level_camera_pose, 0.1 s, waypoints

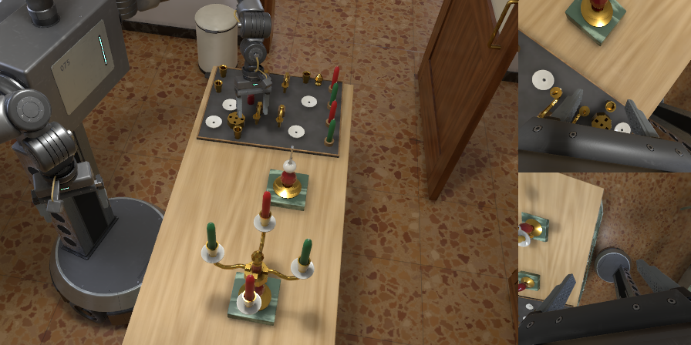R -363 960 629, 0 100 0, -94 0 -34, 110. L 23 1224 1194, 2 95 -32, -96 -7 -27, 76. Base. Camera 2200, 3 79 61, 100 -4 0
R409740407500600500406500466110 L506806549502595468404493473076 B500500500

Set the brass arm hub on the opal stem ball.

L498810560504597477408495461076
